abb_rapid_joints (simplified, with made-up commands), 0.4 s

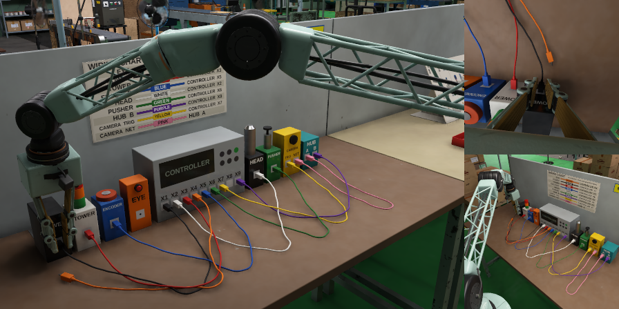R joints 46 73 42 -6 60 48, 785 -820 924, 0 -14 -99, 100 -1 0, 23. Torso joints 230. Base. Camera 1041 233 1540, -56 -74 -37, -79 61 -2
MoveAbsJ [45.7,72.6,41.6,-6.3,60.4,47.5], v10, fine, tool0;
g_MoveTo 23.2;
Set_torso [230.0];
Set_base [0.0,0.0,0.0];

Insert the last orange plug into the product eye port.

MoveAbsJ [45.2,70.0,44.4,-5.2,60.5,40.0], v80, fine, tool0;
g_MoveTo 27.2;
